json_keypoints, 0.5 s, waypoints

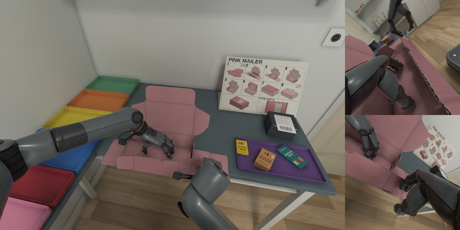R 440 -59 832, 0 -1 -100, 98 -22 0, 45, tips 17 15 123, 26 74 124, 6 79 125, -15 79 121. L 551 142 798, 2 -3 -100, -3 100 -3, 96, tips 18 8 122, 29 -105 124, 6 -107 124, -18 -107 121. Base. Head 9 41. Camera 130 11 1402, 75 11 -66, 15 -99 0
{"right": {"points": [440.4, -58.0, 952.3, 408.4, -52.0, 832.3, 471.8, -66.0, 832.3], "thumb": [16.8, 15.1, 123.4], "index": [26.0, 74.3, 124.5], "middle": [5.6, 78.8, 124.8], "ring": [-15.5, 79.2, 121.3]}, "left": {"points": [548.7, 145.0, 918.3, 549.6, 199.7, 796.7, 552.5, 83.8, 799.9], "thumb": [17.6, 8.0, 121.8], "index": [28.9, -104.9, 123.9], "middle": [5.6, -106.7, 123.7], "ring": [-18.0, -106.8, 121.3]}, "base": [0.0, 0.0, 0.000], "head": [0.150, 0.720]}

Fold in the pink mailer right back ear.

{"right": {"points": [476.9, -32.9, 952.0, 441.7, -31.4, 832.1, 511.3, -34.9, 831.9], "thumb": [16.9, 15.0, 123.3], "index": [26.7, 84.0, 124.6], "middle": [5.6, 78.7, 124.8], "ring": [-15.1, 79.0, 121.3]}, "left": {"points": [549.0, 144.8, 907.7, 548.0, 203.0, 787.8, 550.7, 87.1, 787.6], "thumb": [17.1, 12.1, 121.8], "index": [28.8, -106.6, 123.2], "middle": [5.6, -102.3, 126.7], "ring": [-17.9, -107.5, 121.5]}, "head": [0.151, 0.720]}
